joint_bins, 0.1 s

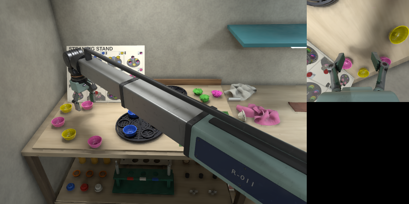R joints 23 90 231 253 0 -90 -10, 915 -376 897, -1 0 -100, 23 97 0, 73. Torso joints 630. Base. Camera 272 268 1456, 35 -76 -55, -91 -40 -3

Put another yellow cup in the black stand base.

123 127 124 124 128 129 134 195 128 128 128 128
